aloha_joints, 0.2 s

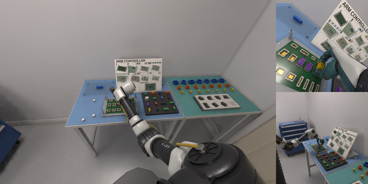R joints 33 8 77 -10 -73 28, 606 -343 81, 1 -1 -100, 87 -50 1, 21, tips 14 28 124, 23 64 125, 6 64 125, -10 43 56, -22 42 51. Torso joints 321. Base. Head -36 40. Camera 88 -53 687, 58 -45 -68, -59 -81 3
[0.573, 0.141, 1.339, -0.180, -1.273, 0.488, 0.22, 0.014, 0.028, 0.124, 0.023, 0.064, 0.125, 0.006, 0.064, 0.125, -0.010, 0.043, 0.056, -0.022, 0.042, 0.051, 0.321, 0.000, 0.000, 0.000, -0.627, 0.697]

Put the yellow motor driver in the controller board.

[0.621, 0.059, 1.263, -0.268, -1.248, 0.513, 0.06, 0.018, 0.056, 0.113, 0.021, 0.049, 0.120, 0.005, 0.050, 0.119, -0.011, 0.043, 0.056, -0.021, 0.041, 0.051, 0.321, 0.000, 0.000, 0.000, -0.626, 0.697]
